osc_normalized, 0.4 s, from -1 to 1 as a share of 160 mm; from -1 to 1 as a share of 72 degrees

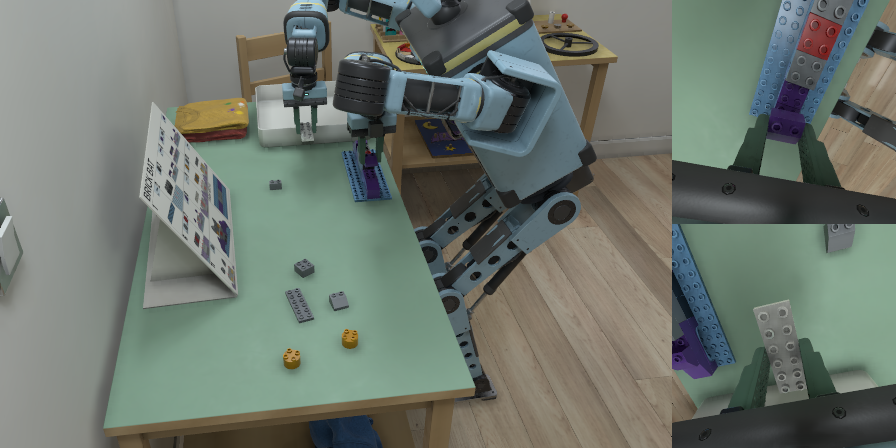R 460 -99 116, 0 0 -100, 100 1 0, 31. L 314 58 102, 2 0 -100, -99 -12 -2, 31. Base. Camera 559 1457 893, -9 -81 -57, -99 12 -1

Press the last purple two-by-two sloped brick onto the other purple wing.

[0.000, 0.000, 0.000, 0.000, 0.000, 0.000, 0.99, -0.016, -0.029, -0.160, 0.002, 0.004, -0.067, 0.62, 0.000, 0.000, 0.000]
